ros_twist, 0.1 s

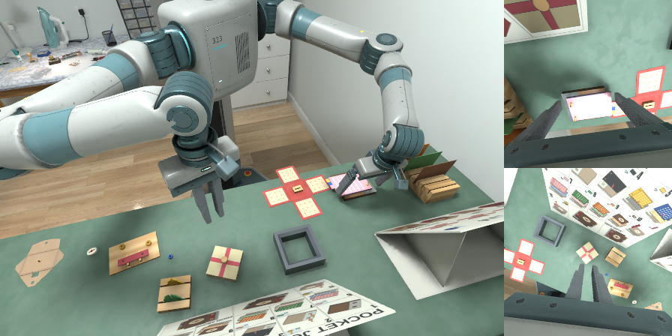R 513 -409 259, 1 -2 -100, -21 -98 2, 18. L 645 57 53, -24 15 -96, -51 -86 0, 128. Base. Camera 804 -549 707, -52 46 -72, 70 71 -4

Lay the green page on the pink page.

right_twist: {linear: {x: 0.000, y: 0.000, z: 0.000}, angular: {x: 0.00, y: 0.00, z: 0.00}}
right_gripper: {position: 0.018}
left_twist: {linear: {x: 0.027, y: 0.096, z: 0.083}, angular: {x: -0.25, y: -0.54, z: 0.02}}
left_gripper: {position: 0.128}
cmd_vel: {linear: {x: 0.000, y: 0.000}, angular: {z: 0.00}}
